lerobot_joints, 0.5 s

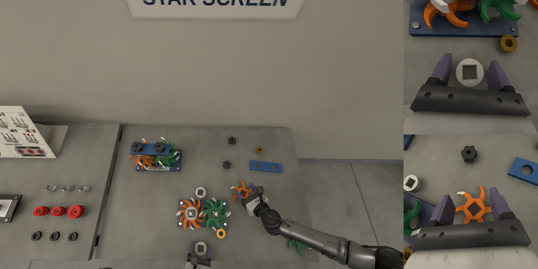R joints 4 49 -72 101 -54 -31 -83, 305 -205 78, 71 38 -59, 47 -88 0, 67. L joints -5 17 -100 83 -64 -78 -71, 72 4 31, 79 -16 -59, -20 -98 0, 67. Torso joints 593. Base. Head 0 66. Camera 219 0 919, 41 0 -91, 0 -100 0
{"right_j1.pos": 4.0, "right_j2.pos": 49.1, "right_j3.pos": -72.3, "right_j4.pos": 101.3, "right_j5.pos": -53.9, "right_j6.pos": -31.2, "right_j7.pos": -83.0, "right_grip.pos": 71, "left_j1.pos": -4.9, "left_j2.pos": 16.7, "left_j3.pos": -100.0, "left_j4.pos": 83.0, "left_j5.pos": -64.1, "left_j6.pos": -78.3, "left_j7.pos": -70.9, "left_grip.pos": 71, "t1.pos": 593.1, "forward.pos": 0.0, "left.pos": 0.0, "turn_left.pos": 0.0, "pan.pos": 0.1, "tilt.pos": 66.0}

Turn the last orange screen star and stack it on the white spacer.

{"right_j1.pos": 4.0, "right_j2.pos": 49.1, "right_j3.pos": -72.3, "right_j4.pos": 101.3, "right_j5.pos": -53.9, "right_j6.pos": -31.2, "right_j7.pos": -83.0, "right_grip.pos": 71, "left_j1.pos": -4.9, "left_j2.pos": 16.6, "left_j3.pos": -100.0, "left_j4.pos": 82.8, "left_j5.pos": -64.1, "left_j6.pos": -78.2, "left_j7.pos": -70.8, "left_grip.pos": 47, "t1.pos": 593.1, "forward.pos": -0.1, "left.pos": 0.0, "turn_left.pos": 0.0, "pan.pos": 0.2, "tilt.pos": 66.0}
